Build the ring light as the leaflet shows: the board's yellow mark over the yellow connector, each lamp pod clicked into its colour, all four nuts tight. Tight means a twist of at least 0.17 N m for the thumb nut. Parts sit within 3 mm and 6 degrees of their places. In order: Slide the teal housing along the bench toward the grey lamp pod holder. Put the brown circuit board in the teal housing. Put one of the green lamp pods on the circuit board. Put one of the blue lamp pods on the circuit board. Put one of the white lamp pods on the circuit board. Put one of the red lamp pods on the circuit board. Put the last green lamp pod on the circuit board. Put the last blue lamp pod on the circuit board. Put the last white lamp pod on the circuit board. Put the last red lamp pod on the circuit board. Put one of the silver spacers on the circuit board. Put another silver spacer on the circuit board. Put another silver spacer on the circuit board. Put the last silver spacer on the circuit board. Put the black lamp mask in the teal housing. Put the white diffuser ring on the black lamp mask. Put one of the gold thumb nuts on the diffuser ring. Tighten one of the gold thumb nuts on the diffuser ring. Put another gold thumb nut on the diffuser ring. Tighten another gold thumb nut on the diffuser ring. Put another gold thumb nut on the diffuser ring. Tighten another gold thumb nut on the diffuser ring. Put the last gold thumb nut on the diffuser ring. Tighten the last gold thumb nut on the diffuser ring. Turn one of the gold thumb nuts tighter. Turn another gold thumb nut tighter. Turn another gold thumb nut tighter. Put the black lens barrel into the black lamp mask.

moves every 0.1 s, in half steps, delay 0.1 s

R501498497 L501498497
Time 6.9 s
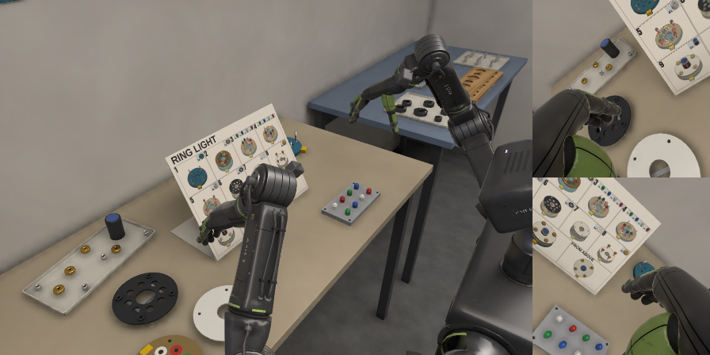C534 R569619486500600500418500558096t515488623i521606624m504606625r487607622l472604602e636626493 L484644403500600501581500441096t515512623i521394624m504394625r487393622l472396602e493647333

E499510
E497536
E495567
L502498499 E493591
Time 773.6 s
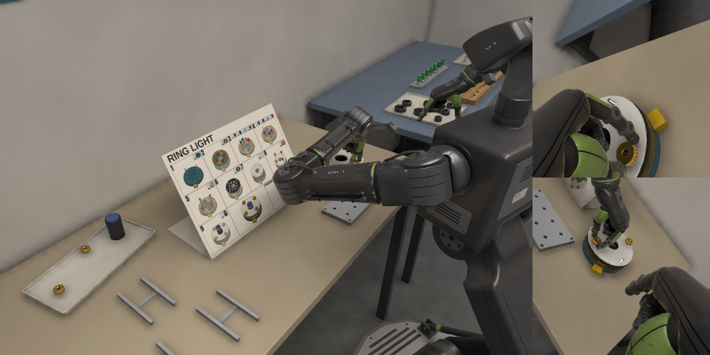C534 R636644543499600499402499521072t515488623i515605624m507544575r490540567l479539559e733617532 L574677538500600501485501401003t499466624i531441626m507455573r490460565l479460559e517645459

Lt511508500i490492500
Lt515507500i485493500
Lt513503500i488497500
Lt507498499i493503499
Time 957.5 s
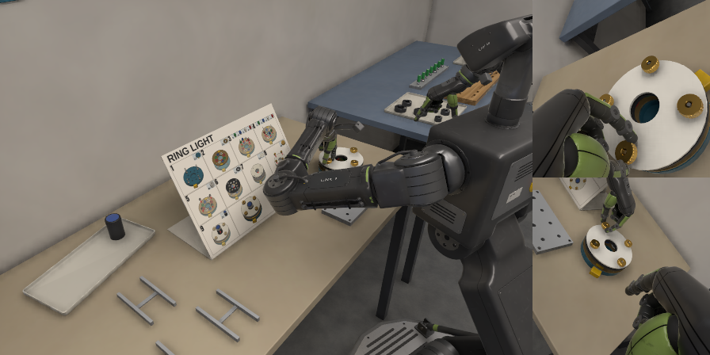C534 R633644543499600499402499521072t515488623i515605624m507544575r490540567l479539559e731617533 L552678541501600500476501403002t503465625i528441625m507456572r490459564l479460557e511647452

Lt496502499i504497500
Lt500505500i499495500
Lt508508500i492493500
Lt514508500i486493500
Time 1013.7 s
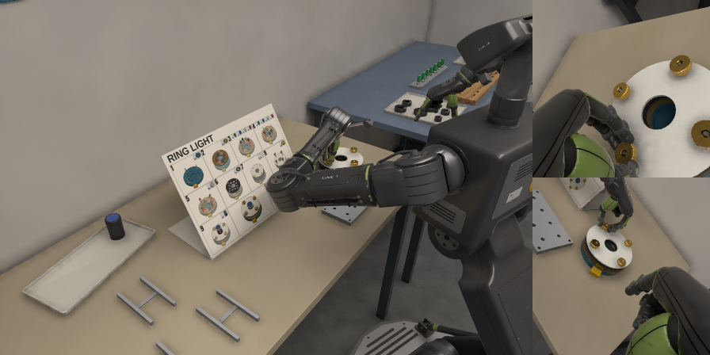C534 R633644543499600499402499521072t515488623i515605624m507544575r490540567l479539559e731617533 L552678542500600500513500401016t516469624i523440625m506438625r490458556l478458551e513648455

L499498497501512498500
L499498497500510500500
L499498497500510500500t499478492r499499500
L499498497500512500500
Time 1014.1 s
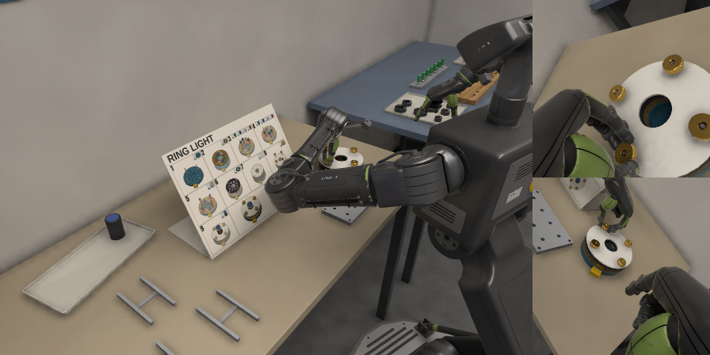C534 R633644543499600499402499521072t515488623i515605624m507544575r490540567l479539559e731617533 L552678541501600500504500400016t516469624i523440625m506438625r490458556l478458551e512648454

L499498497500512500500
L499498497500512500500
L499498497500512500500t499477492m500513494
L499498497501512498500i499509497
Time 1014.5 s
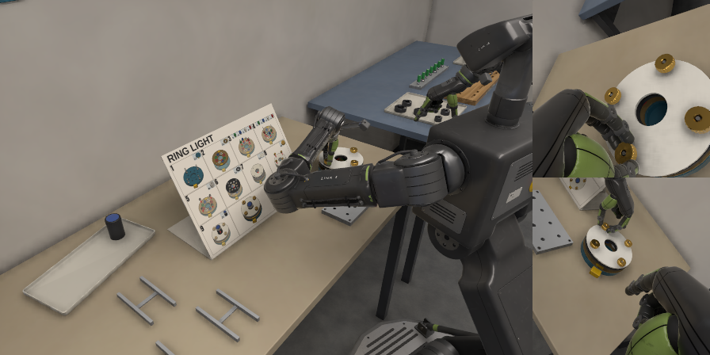C534 R633644543499600499402499521072t515488623i515605624m507544575r490540567l479539559e731617533 L552678541500600500495500400016t515469624i523440625m506438626r490457556l478458551e511647453

L498498496501512498500t500476491i499510497m500514494
L498498496500512500500
L498498499500512500500t500475491m499515493
L498498499500512500500t501475490
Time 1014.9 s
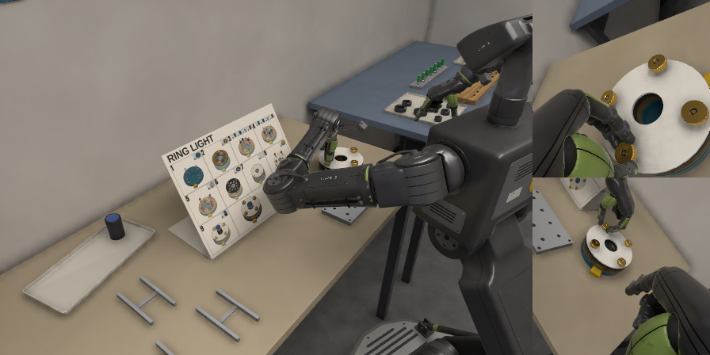C534 R633644543499600499402499521072t515488623i515605624m507544575r490540567l479539559e731617533 L552678541501600500486500401016t514469624i524441625m507437626r490457556l478458551e511647452

L498498499502512501500t501473489i498509496
L498498499502510501500
L498498499500510500500
L498498499500512500500
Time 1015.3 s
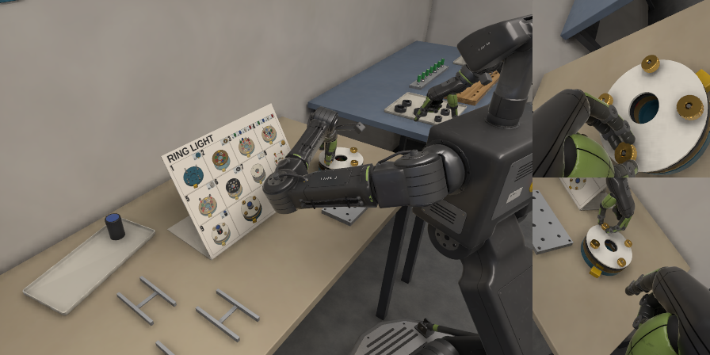C534 R633644543499600499402499521072t515488623i515605624m507544575r490540567l479539559e731617533 L552678541500600500477500403015t515469624i524441625m506437625r490457556l478458551e510646452

L498498499500512500500
L498498499500512500500
L498498499501512498500
L498498499501512498500
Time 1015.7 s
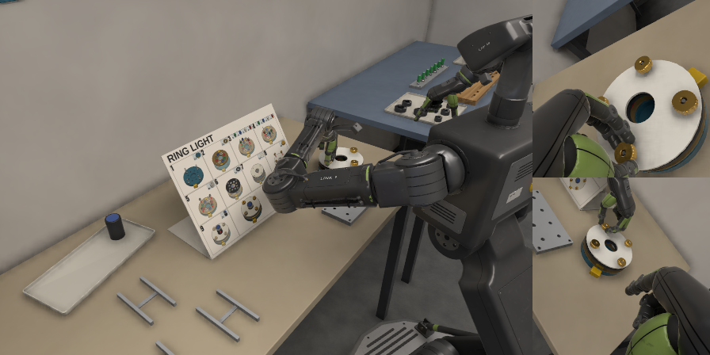C534 R633644543499600499402499521072t515488623i515605624m507544575r490540567l479539559e731617533 L552678541501600500468500405015t515469624i524441624m506438625r490457556l478458551e510646452

L500498500500512500500
L500498500500512500500
L500498500502512501500
L500496500502512501500
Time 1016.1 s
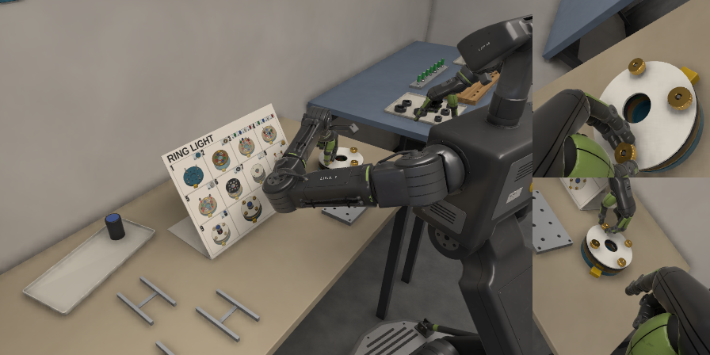C534 R633644543499600499402499521072t515488623i515605624m507544575r490540567l479539559e731617533 L552678541501600500460500408015t515469624i524441624m506438625r490457556l478458551e510646452

L500496500500512500500
L500496500500512500500
L500496500500512500500e498492503
L500498500500512500500
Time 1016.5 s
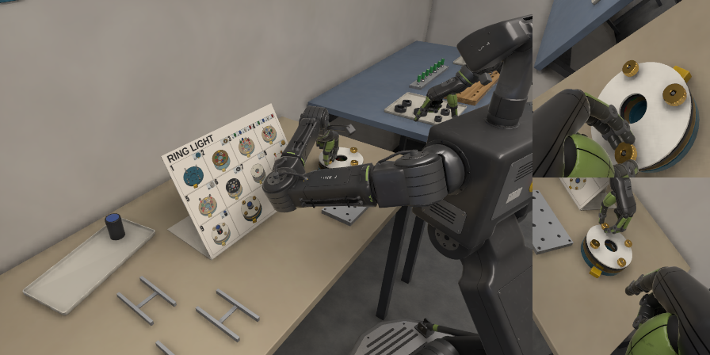C534 R633644543499600499402499521072t515488623i515605624m507544575r490540567l479539559e731617533 L552678541501600500452500412015t515469624i524441624m506438625r490457556l478458551e510646452

L500498500500512500500
L500496500501512498500
L500498500501512498500t502473489i498509497m499516492
L500498500502512501500
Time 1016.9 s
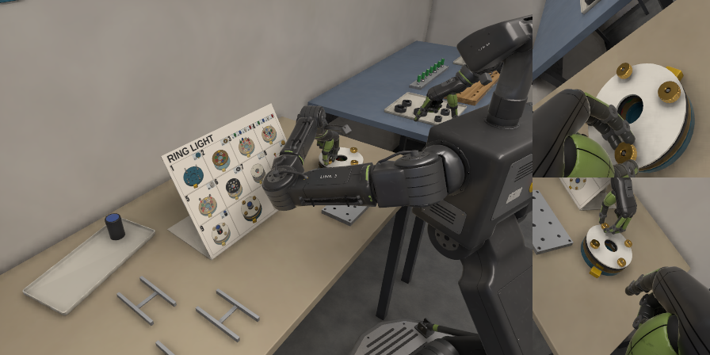C534 R633644543499600499402499521072t515488623i515605624m507544575r490540567l479539559e731617533 L552678541501600500444500417015t515469624i524441624m506438625r490457556l478458551e510645453

L500496500502512501500
L500496500500512500500
L502498501500512500500
L503498499500512500500
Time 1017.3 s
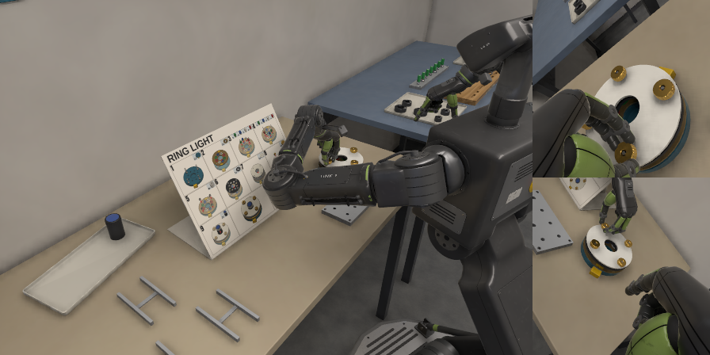C534 R633644543499600499402499521072t515488623i515605624m507544575r490540567l479539559e731617533 L552678540501600500437500422015t516469624i524440625m505438625r490457556l478458551e511645454

L501496498500512500500t499474489m501515493
L501498498500512500500
L501498498500512500500
L501496498500512500500
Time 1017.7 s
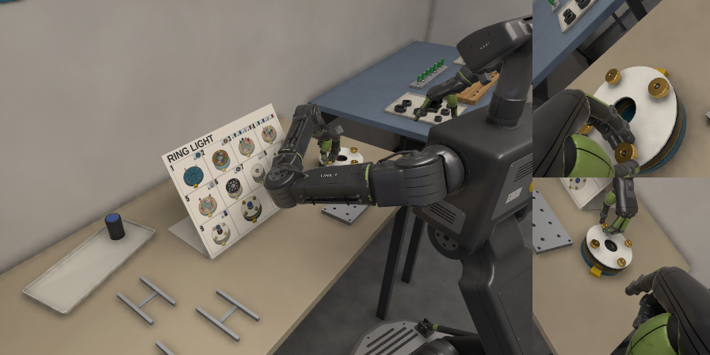C534 R633644543499600499402499521072t515488623i515605624m507544575r490540567l479539559e731617533 L552678540501600500430500428015t516469624i524441625m506438625r490457556l478458551e511645455

L501496498500512500500
L501496498501512498500
L500498500501510498500
hold
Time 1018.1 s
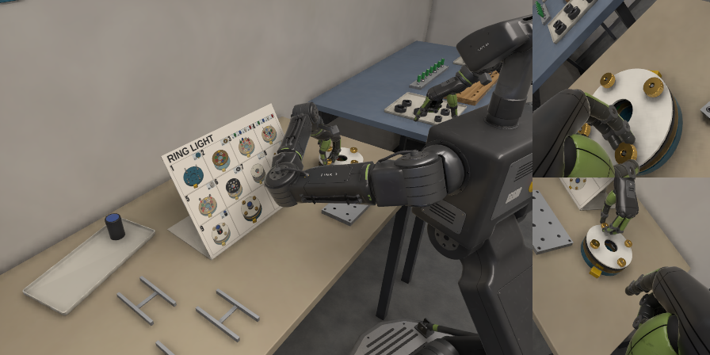C534 R633644543499600499402499521072t515488623i515605624m507544575r490540567l479539559e731617533 L552678540501600500424501435015t516469624i524441625m506438625r490457556l478458551e512645456

hold
hold
hold
hold
hold
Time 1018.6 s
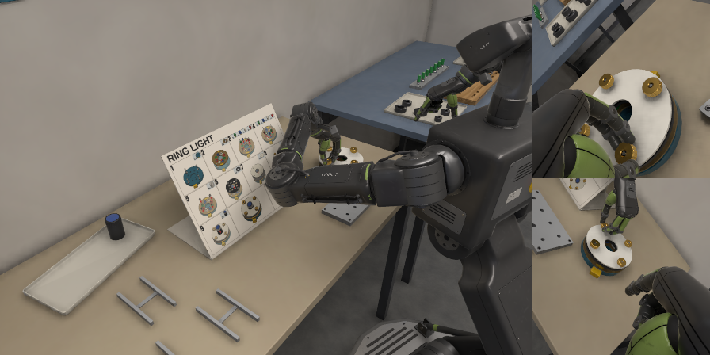C534 R633644543499600499402499521072t515488623i515605624m507544575r490540567l479539559e731617533 L552678540501600500423501436015t516470624i524441625m506438625r490457556l478458551e512645457

L503496499502504501500
L503496499502508501500
L500496500500508500500
L500496500500508500500
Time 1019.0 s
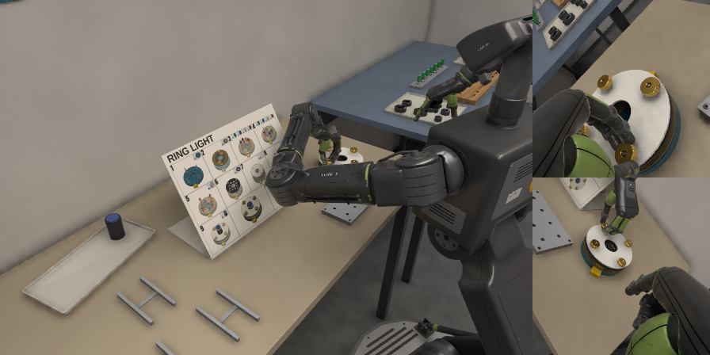C534 R633644543499600499402499521072t515488623i515605624m507544575r490540567l479539559e731617533 L552678540501600500421501439015t516470624i524441625m506438625r490457556l478458551e512645457

L502496501500510500500
L502496501500510500500t499473489i498508497m499515493
L502496501500508500500
L503496499500508500500
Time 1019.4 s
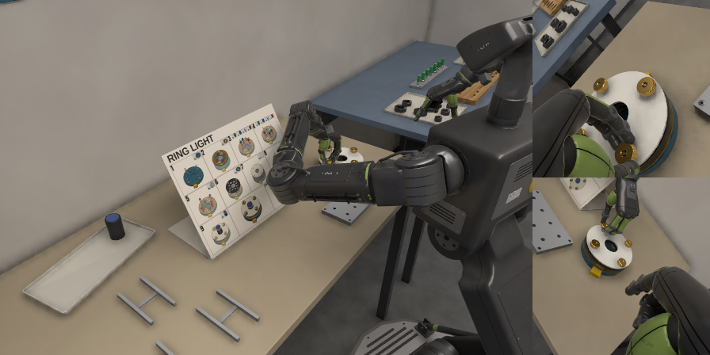C534 R633644543499600499402499521072t515488623i515605624m507544575r490540567l479539559e731617533 L552678540501600499417500444015t516470624i524441625m506438625r490457556l478458551e513644459

L503496499502510501500
L502496501503510499500
L502496501501510498500
L503498499500510500500
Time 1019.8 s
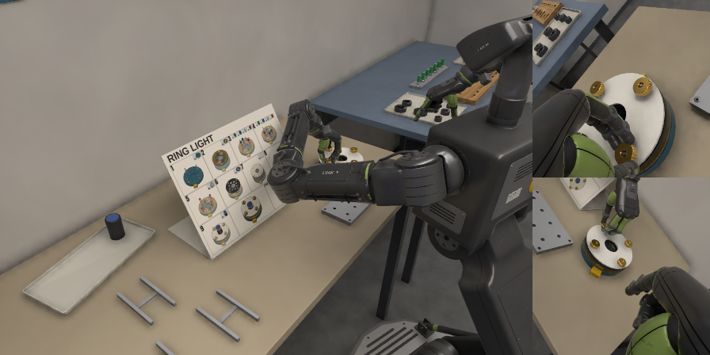C534 R633644543499600499402499521072t515488623i515605624m507544575r490540567l479539559e731617533 L552678540501600500413501450015t515470624i524441624m506438625r490457556l478458551e514644460

L503498499500508500500
L502498501500508500500
L502498501500510500500
L503498499500510500500
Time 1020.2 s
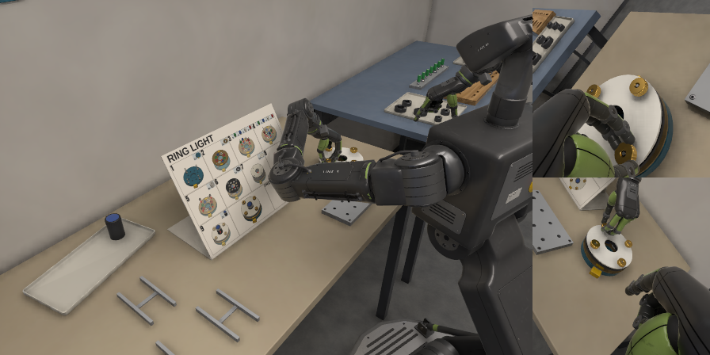C534 R633644543499600499402499521072t515488623i515605624m507544575r490540567l479539559e731617533 L551678540501600499410500456015t515470624i524441624m506438625r490457556l478458551e514644461

L503496499500510500500
L503496499500510500500
L503496499502508501500
L503496499502508501500
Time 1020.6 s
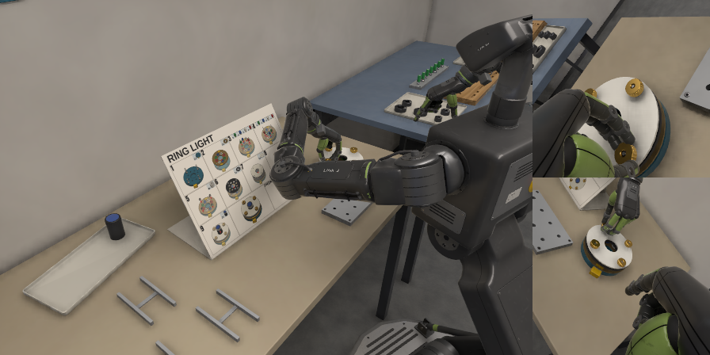C534 R633644543499600499402499521072t515488623i515605624m507544575r490540567l479539559e731617533 L551678540501600499407500463015t515470624i524441624m506438625r490457556l478458551e515644463

L503498499500510500500
L503498499500510500500
L503498499500510500500i498507498
L503498499500508500500
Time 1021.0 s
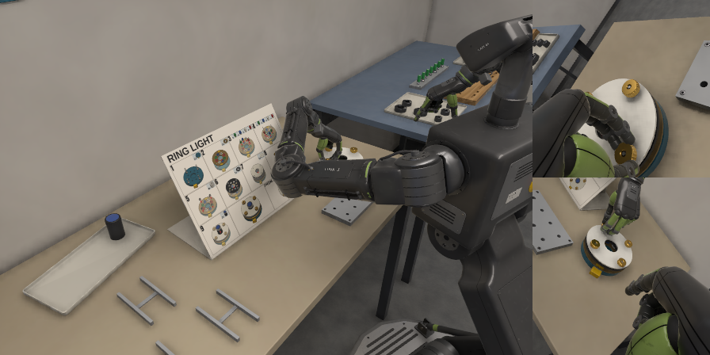C534 R633644543499600499402499521072t515488623i515605624m507544575r490540567l479539559e731617533 L551678540500600500405500469015t515470624i524441624m506438625r490457556l478458551e516643464

L503498499500506500500
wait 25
L501498498
hold
hold
hold
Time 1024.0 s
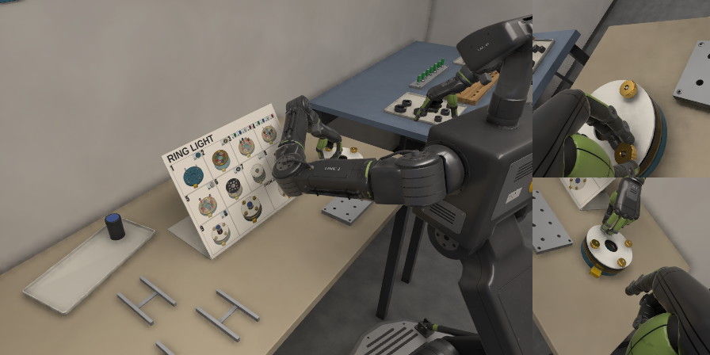C534 R633644543499600499402499521072t515488623i515605624m507544575r490540567l479539559e731617533 L551678540500600499404500473016t515470624i524441625m505438625r490457556l478458551e517643465

Lt499475491i499506498m499514494
L501498498t499488497i500503499m500506498
Lt500501500i500499500m501500500
Lt500502500i500497500m501498500
Lt500504500i500495500m500496500
Lt500508500i500488500m500490500r500501502l500501501
Lt500509500r500501504l501502505
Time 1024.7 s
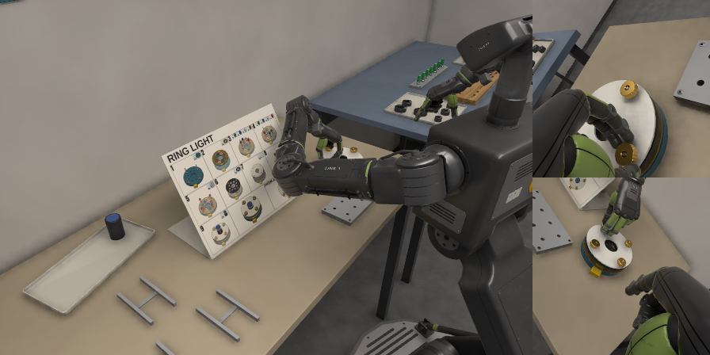C534 R633644543499600499402499521072t515488623i515605624m507544575r490540567l479539559e731617533 L551678540500600499404500473023t515474624i524436625m506435625r490457556l478458551e517643465

Lt500505500m500495500r501503505l500501503
Lt500501500r500501506l501502505
Lt500499500l500501504
Lr500500504
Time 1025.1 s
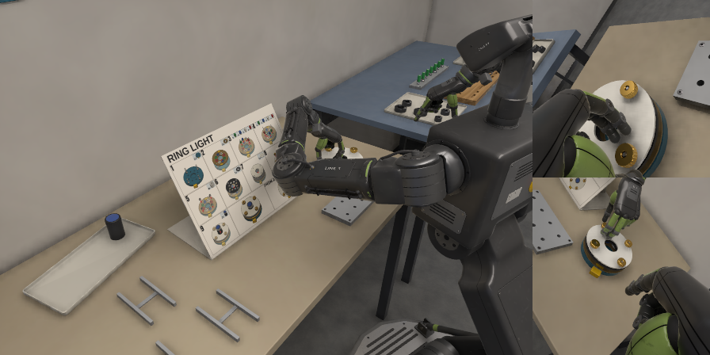C534 R633644543499600499402499521072t515488623i515605624m507544575r490540567l479539559e731617533 L551678540500600499404500473038t515480624i524427625m506428625r490460563l479461556e517643465

L499498497500490500500t500499500l500500502
L501498498500476500500
L501498498500464500500r500500501
L501498498501456498500
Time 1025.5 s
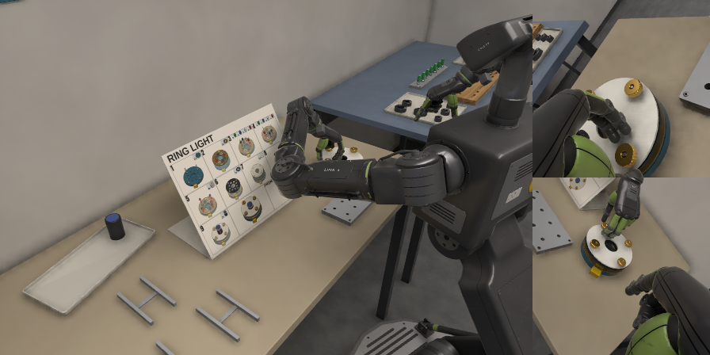C534 R633644543499600499402499521072t515488623i515605624m507544575r490540567l479539559e731617533 L552678540500600499408500461037t515479624i524427625m506428625r490460565l478461559e516644463

L499496497501450498500
L499498497500444500500
L499498497502440501500
L499498497502436501500
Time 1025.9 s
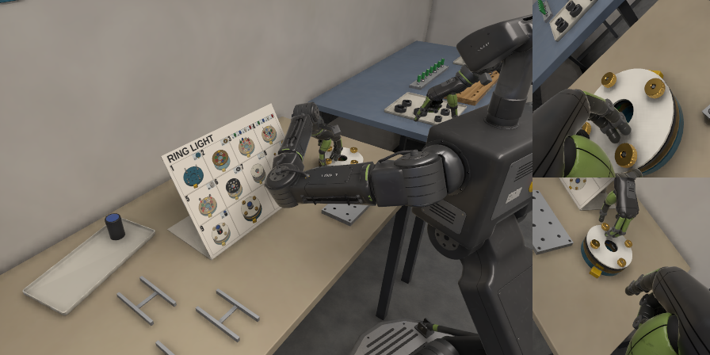C534 R633644543499600499402499521072t515488623i515605624m507544575r490540567l479539559e731617533 L552678541501600499430500428037t515479624i524427625m506428625r490460566l478461559e512645456

L499498497500434500500
L502498497501432498500
L502498497501428498500
L499498497500426500500
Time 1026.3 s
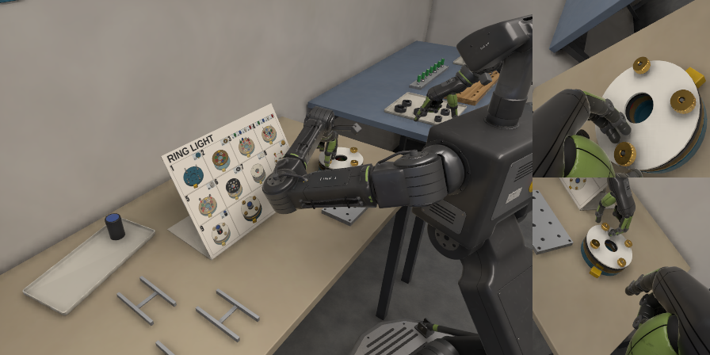C534 R633644543499600499402499521072t515488623i515605624m507544575r490540567l479539559e731617533 L552678541501600500474501403037t515479624i524427625m506428625r490460566l478461559e510646452

L498498499500428500500
L499498497500428500500e518506531
L501498498500430500500
L501498498500432500500
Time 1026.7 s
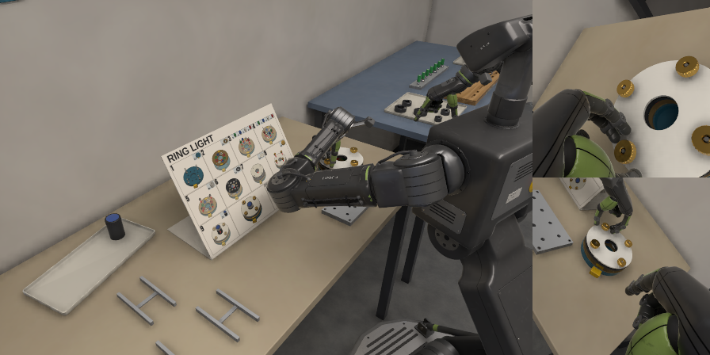C534 R633644543499600499402499521072t515488623i515605624m507544575r490540567l479539559e731617533 L552678541501600501528501404037t515479624i524427625m506428625r490460566l478461559e513648456

L499500497498436499500
L499500497497440501500
L499498497499444502500
L501498498499448502500e531500540
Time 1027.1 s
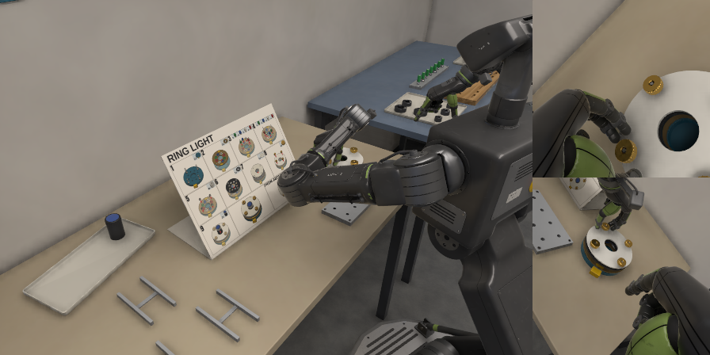C534 R633644543499600499402499521072t515488623i515605624m507544575r490540567l479539559e731617533 L552678542500600501569501428037t515479624i524427625m506428625r490460566l478461559e520651465

L499498497500456500500
L499498497500464500500e520494528
L499498497500478500500
hold
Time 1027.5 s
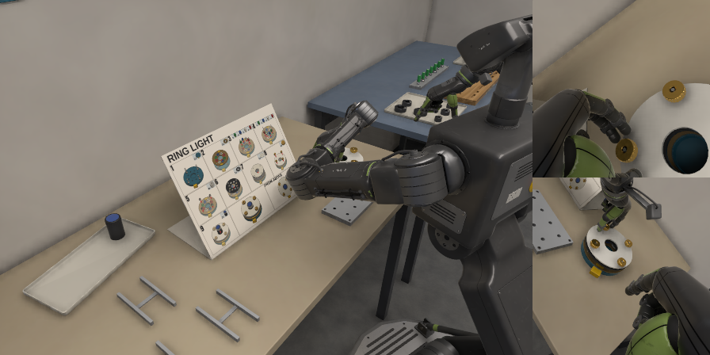C534 R633645543499600499402499521072t515488623i515605624m507544575r490540567l479539559e731617533 L552678542500600501588501453037t515479624i524427625m506428625r490460566l478461559e526651471

hold
hold
L497498501e498490503
L496500502498500499500
Le495484504
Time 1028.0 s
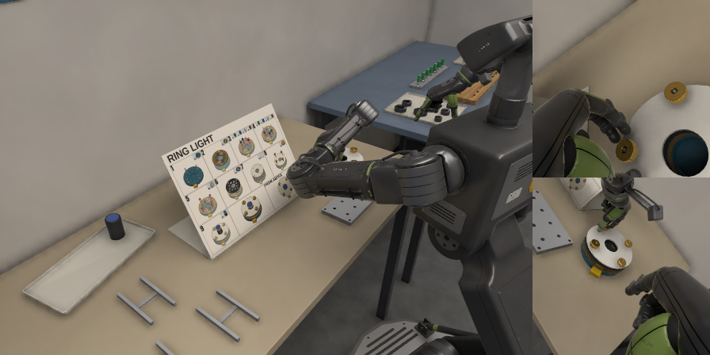C534 R633644543499600499402499521072t515488623i515605624m507544575r490540567l479539559e730617533 L551678542500600501589501454037t515479624i524427625m506428625r490460566l478461559e526650472

L498500499500500500500
hold
L499498497
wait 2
Lt500496500i500504500m500505500
hold
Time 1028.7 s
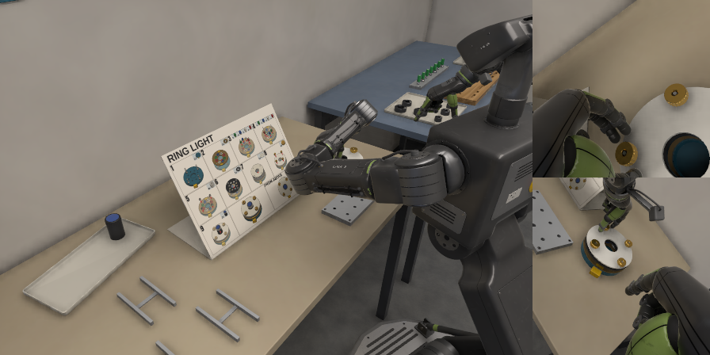C534 R633644543499600499402499521072t515488623i515605624m507544575r490540567l479539559e731617533 L551678543500600501589500454037t515479624i524427625m506428625r490460566l478461559e525648473

Lt500496500i500504500m500505499
Lt500496500i500504500m500506499
Li500504500m500505500
Lt500497500i500504500
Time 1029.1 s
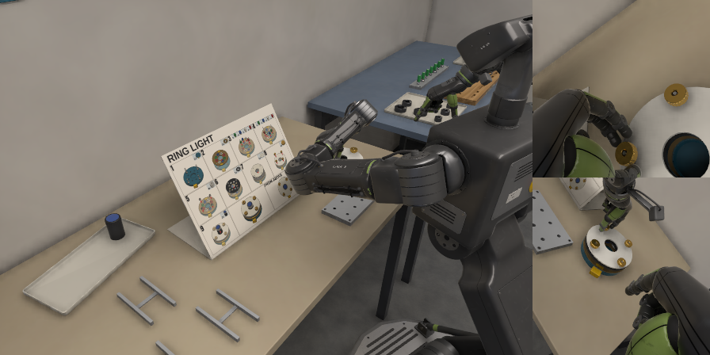C534 R633644543499600499402499521072t515488623i515605624m507544575r490540567l479539559e731617533 L551678543500600501589500454026t515474624i524432625m506434625r490460566l478461559e525648473

Lt500496500i500504500m500499500
Li500504500
Lt500501500i500504500
Li500504500
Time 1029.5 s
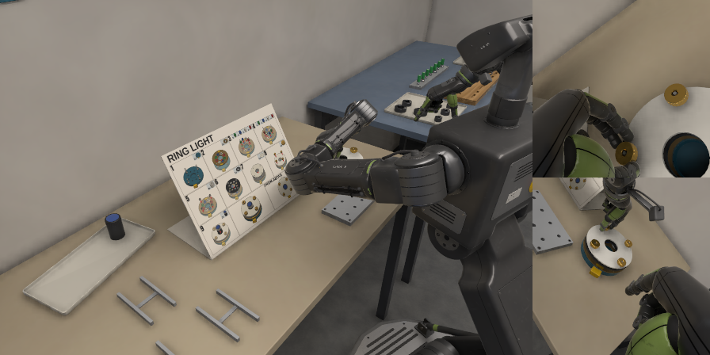C534 R633644543499600499402499521072t515488623i515605624m507544575r490540567l479539559e731617533 L551678543500600501589500454020t515471624i524437625m506435625r490460566l478461559e525648473

Lt500494498i499502499m500502499
Lt501485496i498505498m500506498r500500497l501500498
hold
Li499506498m500505498r500500497l501499497
Lt501484496i499508498m500507498r500500497
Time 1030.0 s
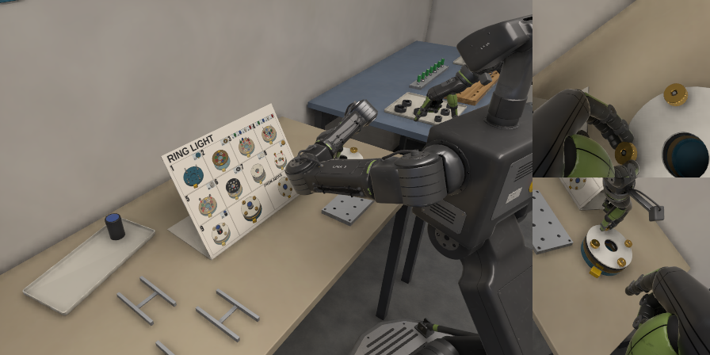C534 R633644543499600499402499521072t515488623i515605624m507544575r490540567l479539559e731617533 L551678543500600501589500454017t515470624i523438625m506437624r490460564l479461558e525648473

Lt501482494i499509497m500508497r500500497l500500498
Lr500500497l500500498
Lt502481494i499509497m499508497r500500497l500500498
Ll500499498
L497498498r500499497l500499498
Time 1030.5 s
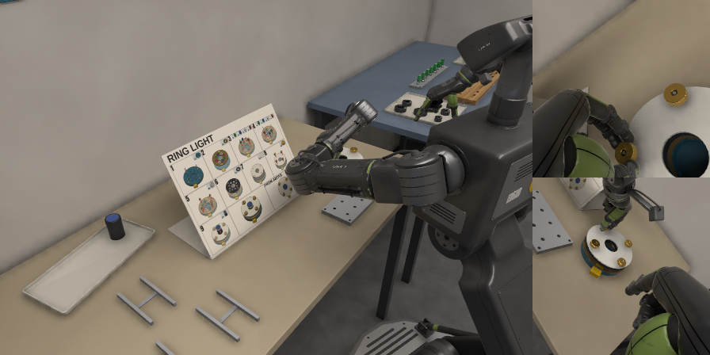C534 R633644543499600499402499521072t515488623i515605624m507544575r490540567l479539559e730617533 L551678543500600501589500454016t515469624i524439625m506437624r490460559l479460554e525648473

hold
Lt502480493i498509497m500508497l500499498
Lt502477492i498510496m500510496r499499499
Lt502474490i498512495m500511495
Lt502473489r500498499
L498498496500506500500
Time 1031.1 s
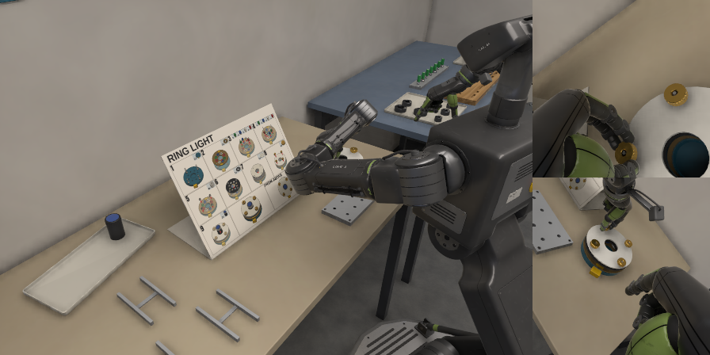C534 R633644543499600499402499521072t515488623i515605624m507544575r490540567l479539559e730617533 L551678543500600501589500454016t515469624i524440625m506438624r490458556l478458551e525648473

L498498496500512500500i497511496
L497498498500514500500e487490491
L497498498500516500500
L497496498502516501500
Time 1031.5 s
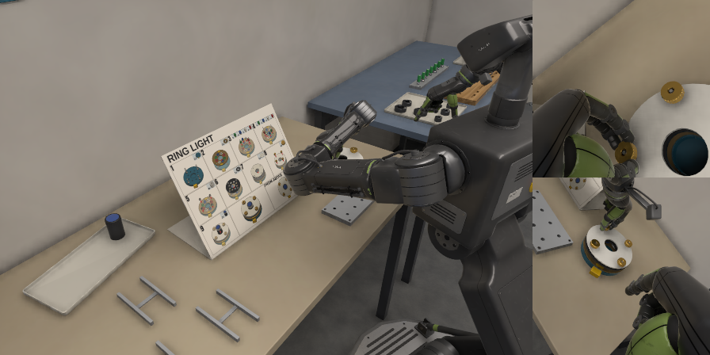C534 R633644543499600499402499521072t515488623i515605624m507544575r490540567l479539559e730617533 L551679543500600500585500447016t515469624i524439625m506438624r490457556l478458551e523647471

L497496498502516501500
L497496498500516500500
L497496498500516500500
L498496499500516500500
